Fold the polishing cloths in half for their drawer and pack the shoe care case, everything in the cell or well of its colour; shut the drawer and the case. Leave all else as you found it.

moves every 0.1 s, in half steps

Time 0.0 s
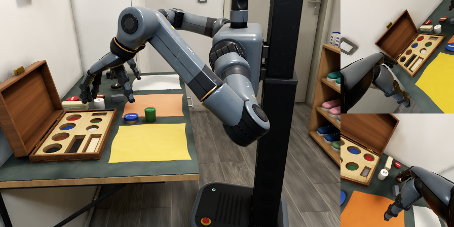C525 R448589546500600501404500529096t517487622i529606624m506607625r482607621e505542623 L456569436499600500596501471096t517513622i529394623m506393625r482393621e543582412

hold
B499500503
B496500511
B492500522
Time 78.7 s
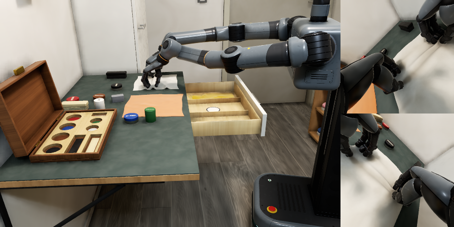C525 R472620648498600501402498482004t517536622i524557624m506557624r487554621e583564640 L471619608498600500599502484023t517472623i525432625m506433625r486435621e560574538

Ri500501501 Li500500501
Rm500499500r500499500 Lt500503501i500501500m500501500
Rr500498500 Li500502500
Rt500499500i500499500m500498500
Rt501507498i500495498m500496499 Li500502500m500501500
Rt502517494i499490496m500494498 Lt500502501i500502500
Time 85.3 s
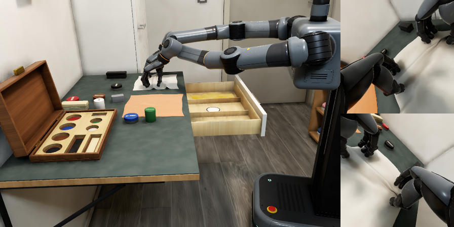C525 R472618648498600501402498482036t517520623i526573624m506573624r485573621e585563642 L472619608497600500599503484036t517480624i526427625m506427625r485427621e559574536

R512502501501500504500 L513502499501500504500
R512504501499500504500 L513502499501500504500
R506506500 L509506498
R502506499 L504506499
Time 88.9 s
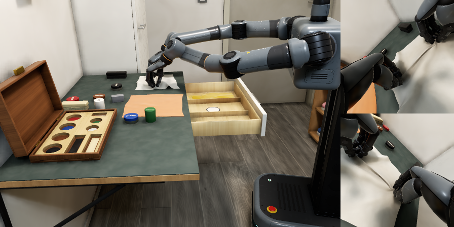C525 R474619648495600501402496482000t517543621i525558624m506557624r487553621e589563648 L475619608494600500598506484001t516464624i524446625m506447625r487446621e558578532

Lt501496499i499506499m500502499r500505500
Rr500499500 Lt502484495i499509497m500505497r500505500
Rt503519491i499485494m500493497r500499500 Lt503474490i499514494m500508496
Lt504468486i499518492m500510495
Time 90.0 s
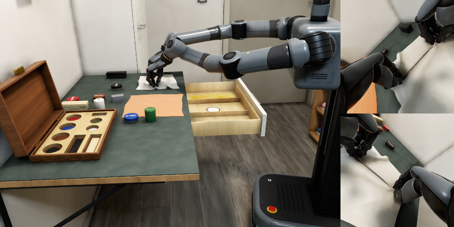C525 R474619648495600501402495482000t517543621i524558624m506556624r487552621e589563648 L475618608493600500598507484000t516462624i524446626m506447625r487451621e558578531

L513494499499500502500t500521500i502480500m500478501r497472502
L515494500499500502500t500523500i502480499m500482499r498480500
L516498500t500514500i501488499r499493498
L512504501t500504500m500497499r500499498
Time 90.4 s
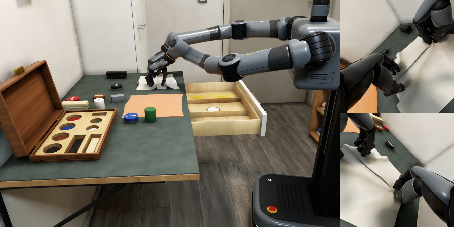C525 R474619648495600501402496482000t516543621i524558624m506556624r487552621e589563648 L478617608492600500598508484039t517481624i526426624m506426624r485425622e556579527

L508510500i500499500
L504514501t500499500
L500512500
L500510500
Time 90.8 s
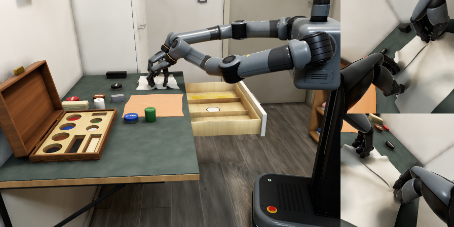C525 R474619648495600501402496482000t516543621i524558624m506556624r487552621e589563648 L479619608492600500598508484040t517482624i526425624m506425625r485425621e557581527

hold
hold
L494510500t500497500i500502500m500503500r500502500
L489508501t500495500i500504500m500505500r500504500
L487508501i500504500m500505500r500504500
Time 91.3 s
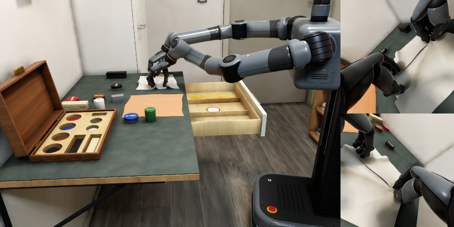C525 R475619648495600501402495482000t516543621i524558624m506556624r487552621e589563648 L479619608493600500598507484040t516483624i526427624m506427625r485427621e557580528

L488508499i500504500m500505500r500504500
Li500504500m500505500r500504500
Li500504500r500504500
Lt501493499i500504500r500503500
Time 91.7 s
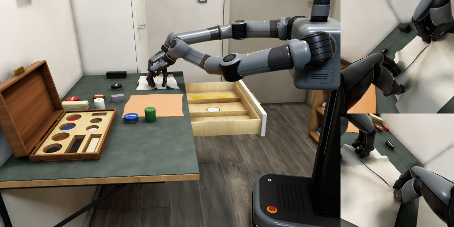C525 R475619648495600501402495482000t516543621i524558624m506556624r487552621e589563648 L478619608493600500598507484034t516483624i525431624m506433625r486432621e557580529

Lt501492499
hold
Lt501492500
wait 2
L492510500t501493499i500501500m500502500r500504500
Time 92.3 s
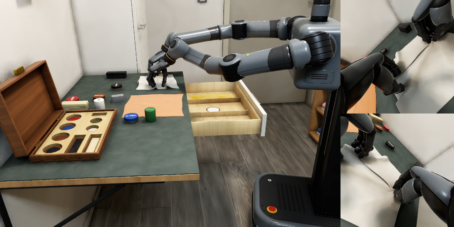C525 R475619648495600501402495482000t516543621i524558624m506556624r487552621e589563648 L478619608493600500598507484030t516481624i525434624m506434625r486433621e557580529

L487510501500500500500t501484497i499506499m500504499r501507500
L485510500t502474493i499512497m500507498
L486510498500500500500t503468490i499514495m500508497
Lt503476492i499511496m500507498r500503500
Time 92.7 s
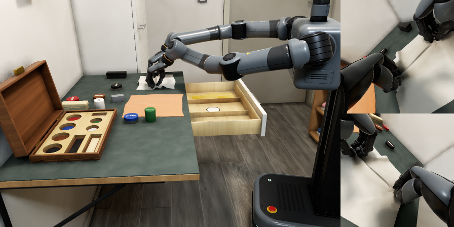C525 R474619648495600501402496482000t516543621i524557624m506556624r487552621e589563648 L476620608494600500598506484000t517459619i524444622m506441623r486440621e557579530

L498500501500500500500t502487495i499508497m500505498r500503500
Lm500505499
L500502500t502487495i499510497m500506498r500503500
Li499511497m500507498r500503500
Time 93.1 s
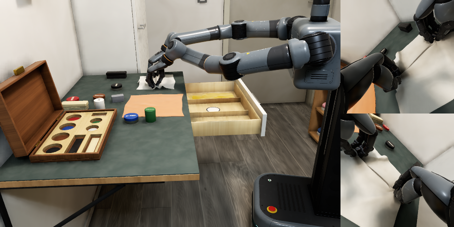C525 R474619648495600501402496482000t516543621i524557624m506556624r487552621e589563648 L476620608493600500598506484000t517458620i524443623m506441623r487443621e557579530

Lt502486495m500507498r500503500
Lt502485494i499512496m500508498
Li499513496r500502500
R499502502 L498500501t502483493i499513495m500508497r500502500
R500498500 L498498501i499514495m500508497r500502500
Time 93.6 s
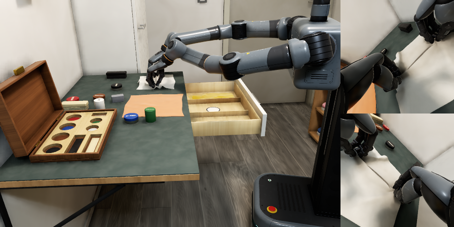C525 R474619648495600501402496482000t516543621i524557624m506556624r487552621e589563648 L475619608493600500598507484000t517459621i524444624m506443624r487447621e557578531

R502492501 L500492500499500498500m500508497r500502500
R502486501 L500484500t502482492m500509496
R502478501500500500500 L500478500501500498500t503481492i499514494r500502500
R504472501 L502474501
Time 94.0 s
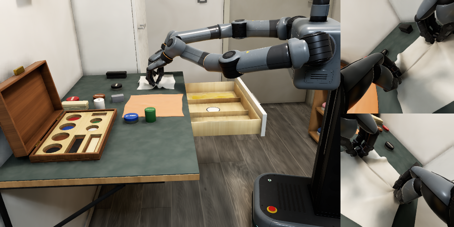C525 R475616649496600501402496482000t516543621i524557624m506556624r487552621e589562649 L475617608495600500599505484000t517460621i524444624m506444624r487449621e557577531

R504470501501500498500 L502470501501500498500
R506470502 L504470499
R506470502499500498500 L505470497499500498500
R508470500499500496500 L507470496499500496500
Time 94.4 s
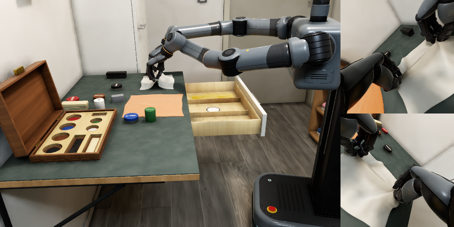C525 R476611649497600501402497482000t516543621i524557624m506556624r487552621e590559651 L476611608496600500599504484000t517460621i524444624m506444624r487450621e556574531

R508468500 L509468496
R508470500501500498500 L507470498501500498500
R506478502501500498500 L504476499
R505484503e501484502 L504482499499500498500
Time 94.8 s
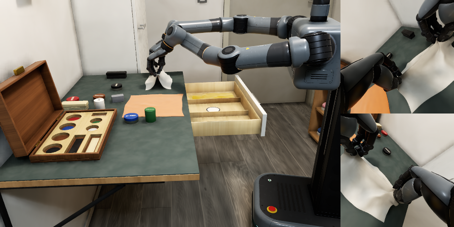C525 R478604649499600501402499482000t516543621i524557624m506556624r487552621e591556652 L478604607498600500599502484000t517460621i524444624m506444624r487450621e556572530

hold
R502496501
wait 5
Li499515494
hold
